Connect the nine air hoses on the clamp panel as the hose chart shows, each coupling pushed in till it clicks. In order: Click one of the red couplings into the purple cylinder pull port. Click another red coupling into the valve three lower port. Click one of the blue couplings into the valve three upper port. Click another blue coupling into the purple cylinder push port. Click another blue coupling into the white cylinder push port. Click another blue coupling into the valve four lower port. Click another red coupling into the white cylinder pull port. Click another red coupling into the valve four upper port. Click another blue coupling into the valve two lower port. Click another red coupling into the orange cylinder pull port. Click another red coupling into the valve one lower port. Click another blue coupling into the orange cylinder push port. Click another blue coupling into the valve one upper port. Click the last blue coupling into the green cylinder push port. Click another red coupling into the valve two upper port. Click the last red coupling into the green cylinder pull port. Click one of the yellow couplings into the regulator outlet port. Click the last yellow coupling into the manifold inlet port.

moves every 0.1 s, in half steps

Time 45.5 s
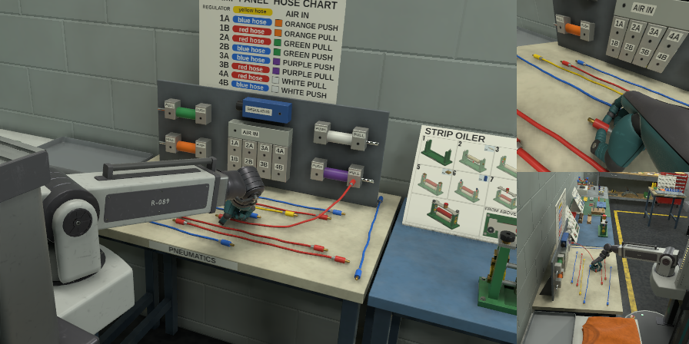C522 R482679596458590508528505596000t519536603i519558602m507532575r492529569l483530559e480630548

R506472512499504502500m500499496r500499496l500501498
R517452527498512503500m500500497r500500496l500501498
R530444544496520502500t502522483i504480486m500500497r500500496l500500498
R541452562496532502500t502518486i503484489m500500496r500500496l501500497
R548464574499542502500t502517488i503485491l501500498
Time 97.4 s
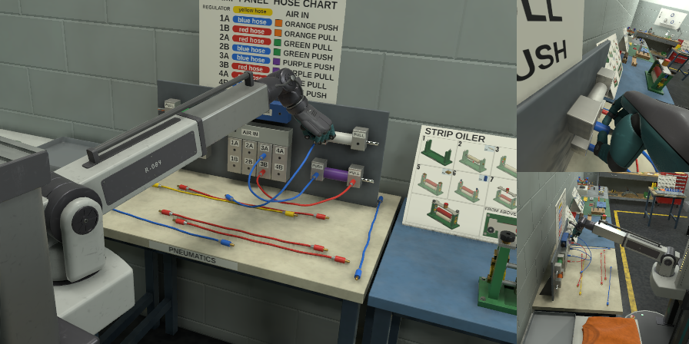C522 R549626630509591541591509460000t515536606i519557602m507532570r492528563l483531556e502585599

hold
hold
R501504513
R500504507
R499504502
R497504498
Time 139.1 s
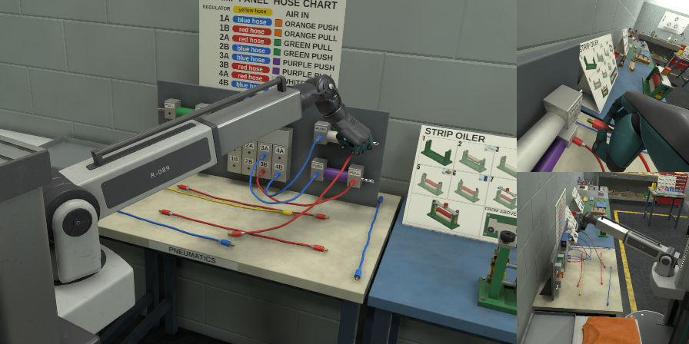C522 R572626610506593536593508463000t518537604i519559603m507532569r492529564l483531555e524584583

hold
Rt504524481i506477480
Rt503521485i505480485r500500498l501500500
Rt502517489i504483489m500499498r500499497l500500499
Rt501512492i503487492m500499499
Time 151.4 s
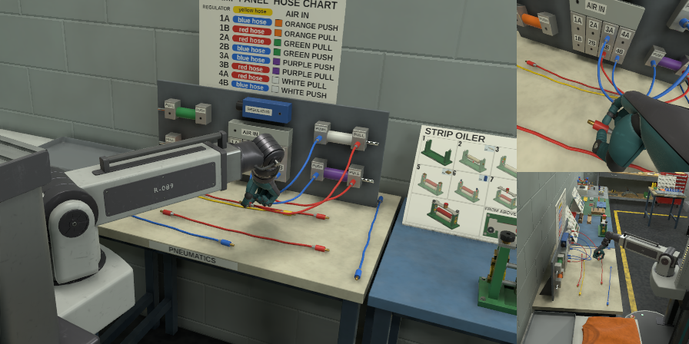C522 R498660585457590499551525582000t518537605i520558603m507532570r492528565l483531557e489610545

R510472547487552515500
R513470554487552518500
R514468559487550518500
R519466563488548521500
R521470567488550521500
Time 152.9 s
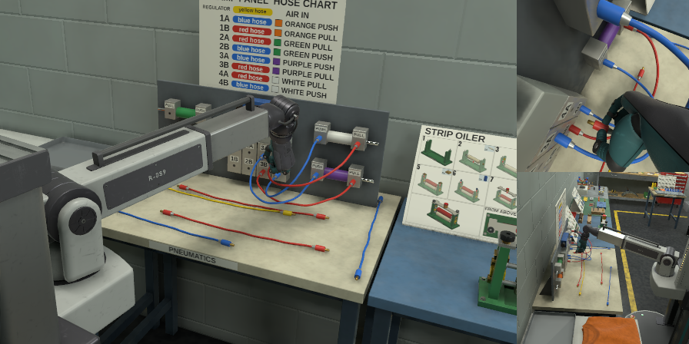C522 R513647631447563556565573480000t517537605i520558603m507532570r492528565l483531557e504599588

R517506535502510501500
R508502513
hold
hold
R502498504496502502500
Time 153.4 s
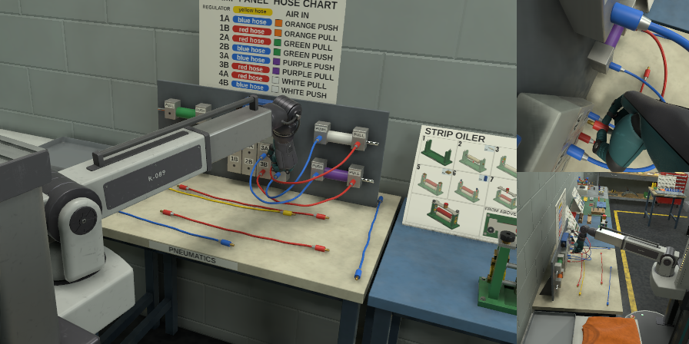C522 R516648637449562560563574477000t517537605i520558603m507532570r492528565l483531557e505600592

R503496510495502504500
R505496511496502502500
R506498509
R504500508
R504500508
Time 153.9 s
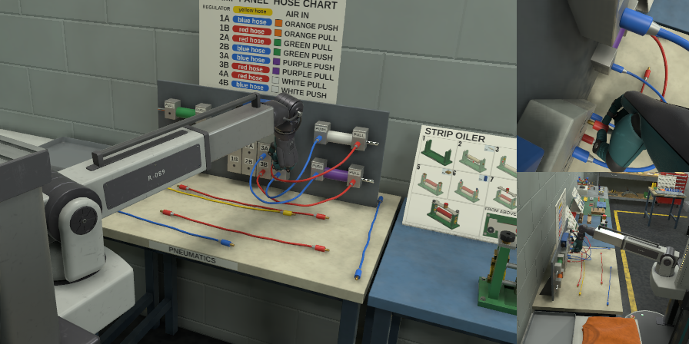C522 R517647639449563559562574474000t517537605i520558603m507532570r492528565l483531557e507599595

R503500507
R503498507
R503498510
R503500512
R503500512
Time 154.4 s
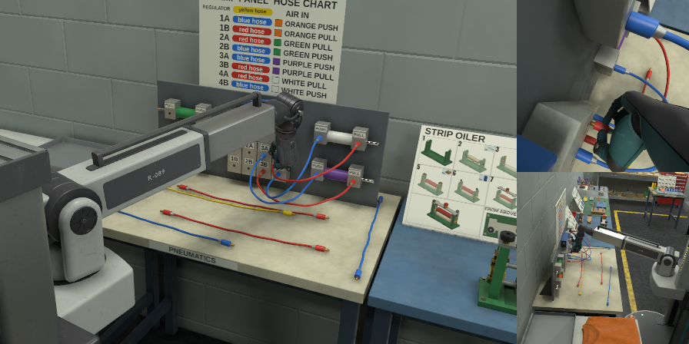C522 R518647640449563559562574474000t516537605i519558603m507532570r492528565l483531557e508599596

R502500514
hold
hold
R501500508
hold
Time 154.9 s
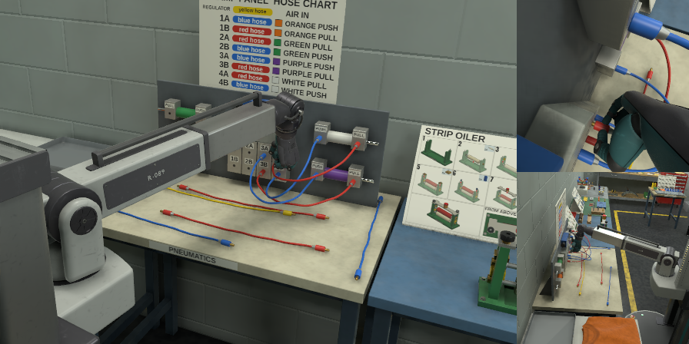C522 R518647641449563559561574473000t516537605i519558603m507532570r492528565l483531557e508599597

R500500510
R499500514
R502500518
R502498521
R502498521
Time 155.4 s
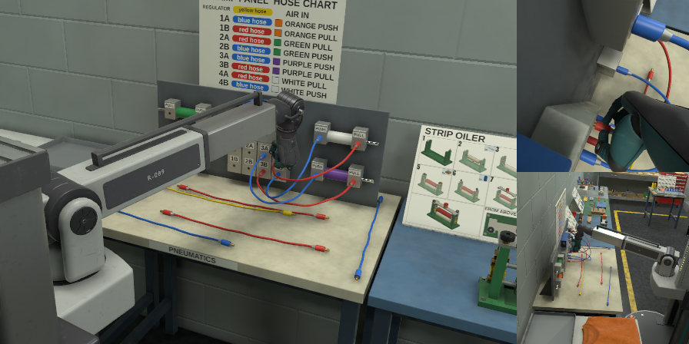C522 R518647642450563559561574473000t514538604i519559603m507532570r492528565l483531557e508599598

R501498523
R501498523
hold
hold
R497500510
R498502503
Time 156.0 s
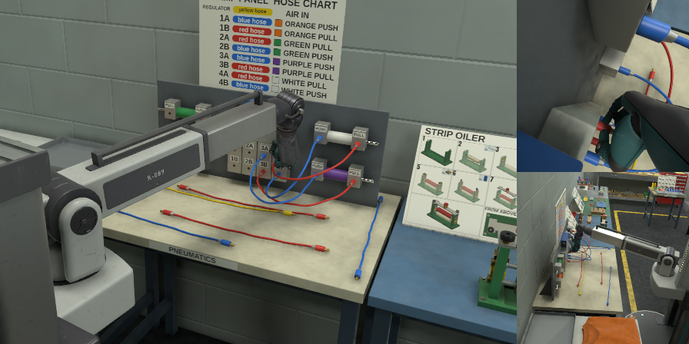C522 R519647643450563559561574473000t514538604i519560603m507532570r492528565l483531557e508599599

R497502498
R496502495
R495502496
hold
hold
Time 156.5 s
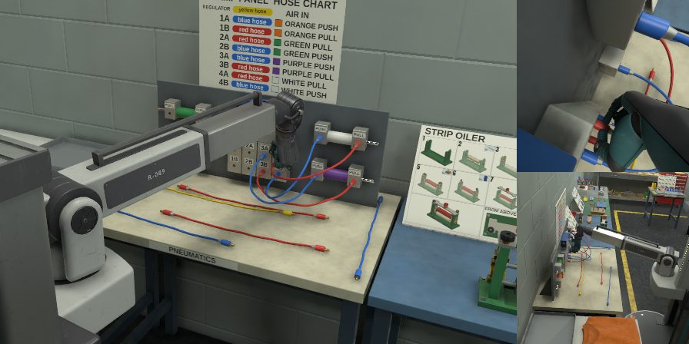C522 R518647642449563559562574474000t516538605i520559603m507532570r492528565l483531557e508599598

Rt504522484i504480486
R500500500t501508495i501493496r500500499
Rt500499500i500501500r500499500l499500500
Rr499500500l500500499
Ri500501500r500501500l501500500
R500500497t500499499r500501500l501500500
R505490486498496499500t500497499i500502500
R505474476500492497500t500493500i499505501m500501505r500500503l500500502
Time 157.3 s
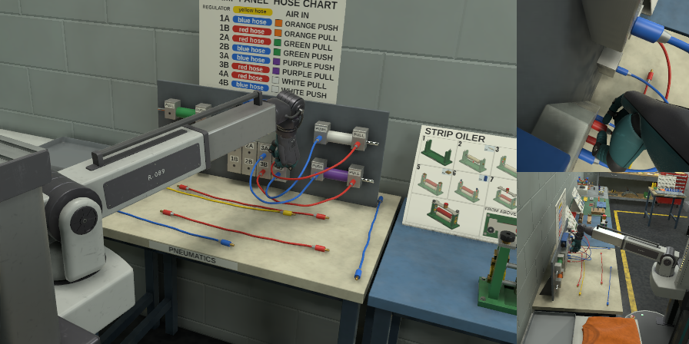C522 R518646640449564557563574474000t516534604i519562603m507532570r492528565l483531556e508598597

R489458475499480492500t501494501i499505502m500502510r500499505l499500508
R466450483498470486500t501497500i499502502m500502511r499502509l500499508
R445450495499462484500t501500499i499500501m500503510l499501507
R432452502500460483500m500502507r500501504l500500503
R428460507500458483500m500501503r500501503l500501502
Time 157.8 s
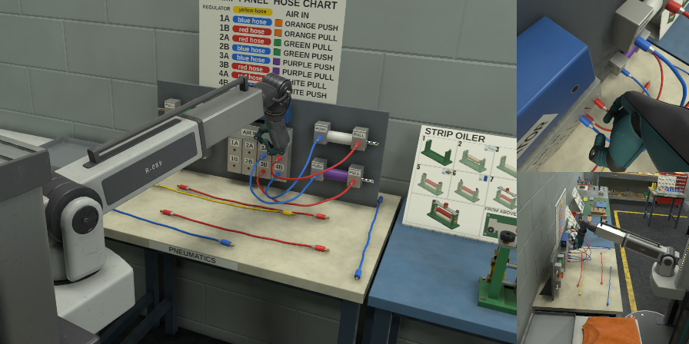C522 R506634637443571541577564495006t517529604i518566605m507535585r492530575l482531565e499588595

R426466510503456482500m499501502r500501503l500501505
R431474510505456484500l500501505
R436478506506458485500m500501502
R448486504508464486500
R463494503505472489500
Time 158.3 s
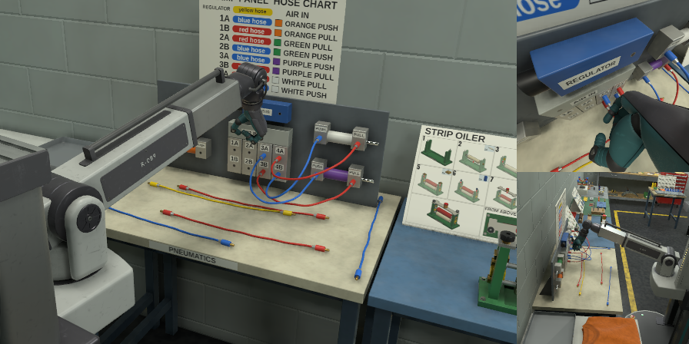C522 R490628638443579524582551526007t518530604i518566605m507536587r491531578l482532570e484582595

R479498502504482495500
R494500501
hold
hold
hold
hold
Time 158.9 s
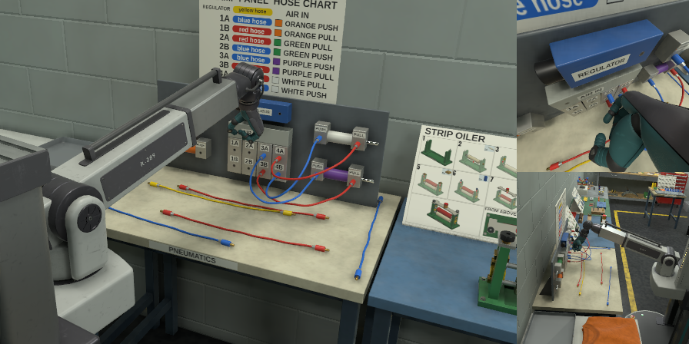C522 R488628638443579521581550531007t518530604i518566605m507536587r491531578l482532570e482582595

B499502500
B495509500
B489518500
B484527500
B480535500
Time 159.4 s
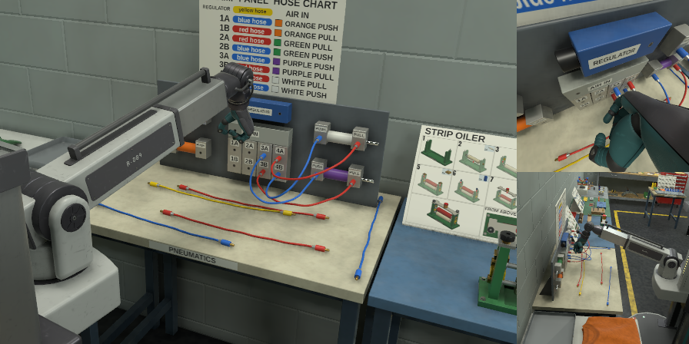C522 R481629638442579522581550531007t518530604i518566605m507536587r491531578l482532570e474582595

B477541500
B474545501
B472548501
B472548500
B474545500
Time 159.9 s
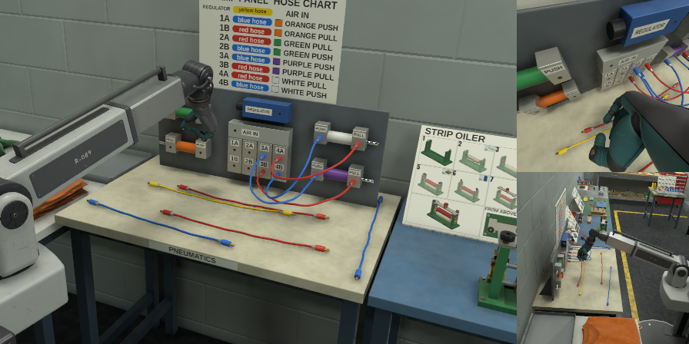C522 R450628639443579521581550531007t518530604i518566605m507536587r491531578l482532570e447582595

B477541500
B481534500
B485526500
B490516500
hold
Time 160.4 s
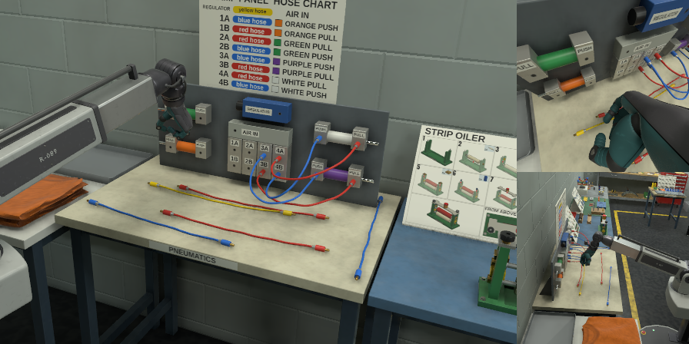C522 R434628639443579522581550531007t518530604i518566605m507536587r491531578l482532570e429582595

hold
hold
hold
hold
hold
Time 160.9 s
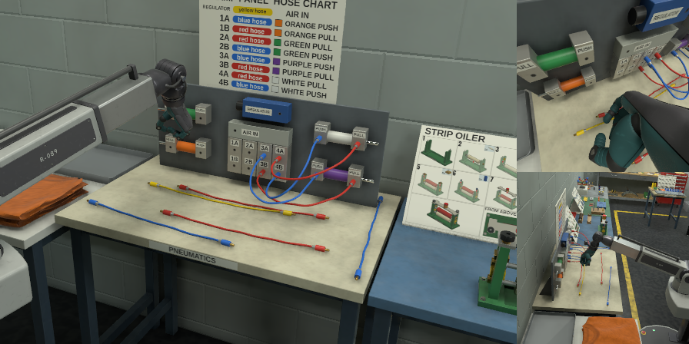C522 R435628639443579521581550531007t518530604i518566605m507536587r491531578l482532570e428582596

R502504501500498500500
R494522508502488494500
R488544516507478487500
R481564523511466481500
R476572527514460478500
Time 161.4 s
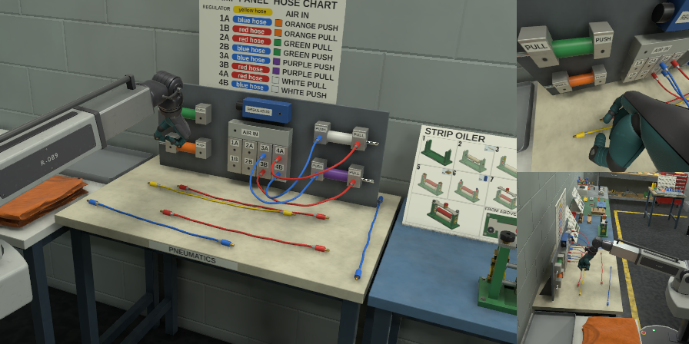C522 R432638642447584516578540548007t518530604i518566605m507536587r491531578l482532570e426590597

R471576526516456477500
R471574526518454479500
R471574523522452479500
R472576522523454482500
R474578518523458485500
